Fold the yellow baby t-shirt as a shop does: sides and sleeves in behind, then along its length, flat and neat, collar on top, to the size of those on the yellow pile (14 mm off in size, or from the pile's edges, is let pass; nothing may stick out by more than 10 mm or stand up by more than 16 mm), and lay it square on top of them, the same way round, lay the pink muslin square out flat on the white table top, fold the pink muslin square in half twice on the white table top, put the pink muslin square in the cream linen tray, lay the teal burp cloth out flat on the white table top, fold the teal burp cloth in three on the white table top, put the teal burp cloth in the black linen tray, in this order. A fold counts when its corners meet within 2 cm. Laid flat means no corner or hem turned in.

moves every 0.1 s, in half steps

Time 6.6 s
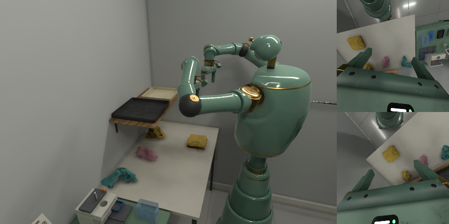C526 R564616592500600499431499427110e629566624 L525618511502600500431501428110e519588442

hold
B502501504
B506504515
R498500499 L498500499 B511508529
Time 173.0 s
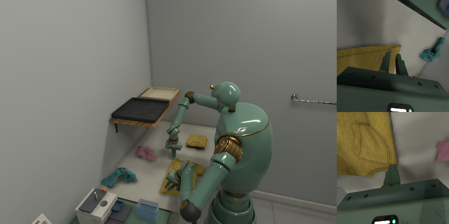C526 R503743560500600499405500530000e537646609 L491746490447583516421444527016e517695407

L503484499497500491495
R500498500 L499482502495500485500
L499482502492500478492
L500482500491500473500
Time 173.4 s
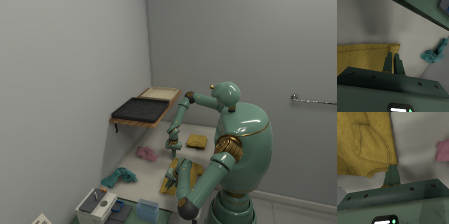C526 R503743560500600499405500530000e537646609 L491743490456589513416454528007e514692409

L500482500491500473500
L499486502491500473500
L498492503492500476500
L493496503494500477500
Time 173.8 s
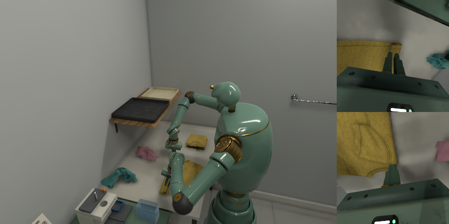C526 R503743560500600499405500530000e537646609 L491740490474596507409473531007e509689412

L488500504492500478493
L484502506494500480500
L480504509494500480500
L477502509493500481500
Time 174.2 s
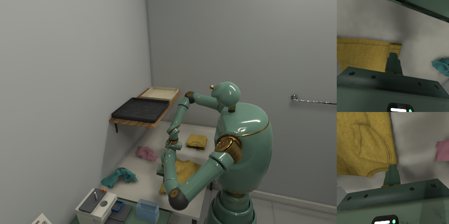C526 R503743560500600499405500530000e537646609 L488740491487599503406487532000e505687417

L480502509494500484500
L483502508496500488500
L487500506497500491500
L493498503499500494500
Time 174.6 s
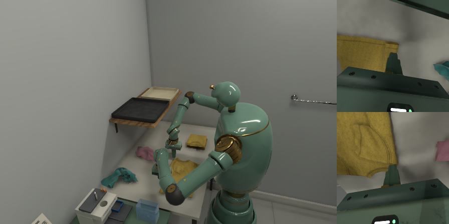C526 R503743560500600499405500530000e537646609 L483741493500600499405500532000e502686422

hold
L500500500
hold
B499500500
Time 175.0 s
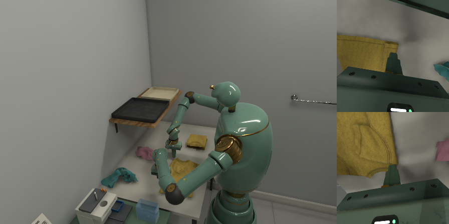C526 R503743560500600499405500530000e537646609 L483741493501600499405501532000e501686423

B491503500
B478508500
B465513500
B457516500
